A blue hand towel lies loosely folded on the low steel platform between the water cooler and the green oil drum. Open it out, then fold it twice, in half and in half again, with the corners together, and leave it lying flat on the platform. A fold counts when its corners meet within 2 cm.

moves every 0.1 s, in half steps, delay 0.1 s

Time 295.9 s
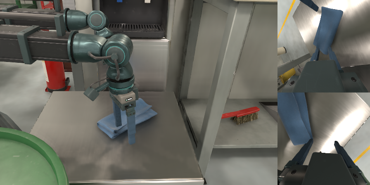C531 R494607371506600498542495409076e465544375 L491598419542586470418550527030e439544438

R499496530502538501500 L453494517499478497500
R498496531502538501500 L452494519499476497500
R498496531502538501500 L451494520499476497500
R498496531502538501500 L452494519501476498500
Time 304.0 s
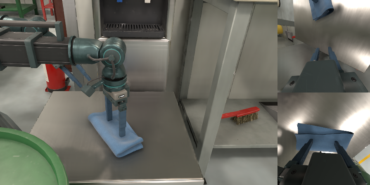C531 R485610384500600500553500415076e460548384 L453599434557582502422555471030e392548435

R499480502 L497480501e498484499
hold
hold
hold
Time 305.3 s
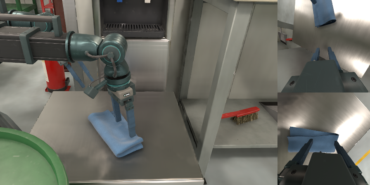C531 R495608376515599500553492415076e461546378 L458600427549586488418542461028e402546436

R537490473500500484500 L519502476478498510500
R538490471501500482500 L517500475478498510500
R539488469501500482500 L515498474478498510500
R539486469500500484500 L516496472480498511500
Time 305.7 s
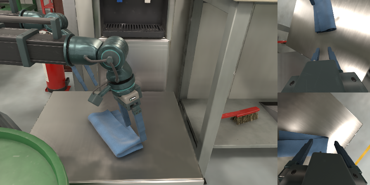C531 R503607370526597501551487415076e462546373 L461601422543587475416528454028e409546438

R538484471500500484500 L518492473480498511500
R537484473500500484500 L516492477478498510500
R534484473500500484500 L515490479480498511500
R532484477500500484500 L515490479481498510500
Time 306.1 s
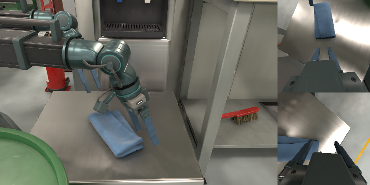C531 R511605364537593501550481415076e464546368 L465600417536586463415514449028e417546440

R529484478501500487500 L515488479483498509500
R526486478501500487500 L514488480484498507500
R524486482500500488500 L510488483485498505500
R518488485499500490500 L507490488488498505500
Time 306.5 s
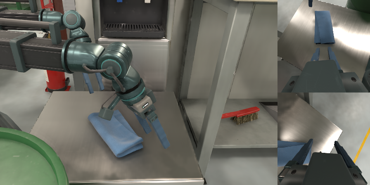C531 R518602360546589501548477415076e464546364 L468598412532582453415502447028e423546442

R510490490 L504492493494500503500
hold
hold
hold
L501502498504500500505
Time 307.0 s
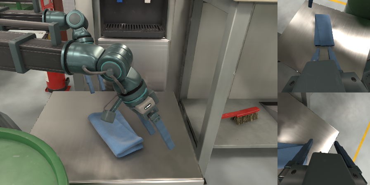C531 R519602359547588501547476415076e465546363 L469598412531582452415500447028e424546442

L506508494510498503500
L508514491513498505500
L508516491517498507500
L509516492518498506505
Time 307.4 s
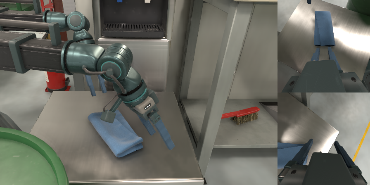C531 R519602359547588501547476415076e465546363 L471601410528588461416503446033e427546437

L510516490519500507497
L511516488521500508500
L513514489521498508500
L513512489522498506500
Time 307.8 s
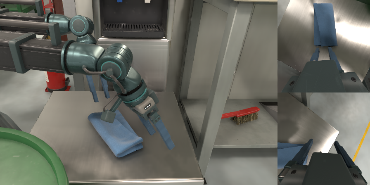C531 R519602359547588501547476415076e465546363 L473605408524594474416506446030e433546428

L510510490521498508500
L509508489521498508500
L510506490521498508500
L510504490519498507500
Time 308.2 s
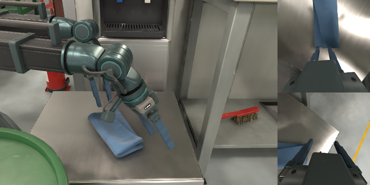C531 R519602359547588501547476415076e465546363 L475607406519597487416510446030e438546418

L510502490518498506500
L507500492515500506500
L506498494511500504500
hold
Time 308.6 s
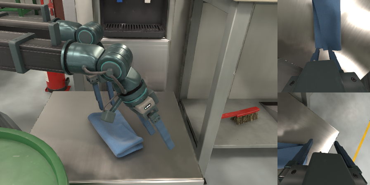C531 R519602359547588501547476415076e465546363 L477608404515599498416512447030e443546410

hold
hold
R498500499 L500500500500500500500
R498512499e501516498 L500514500e502516497
R499528502e501532498 L498528499e502532497
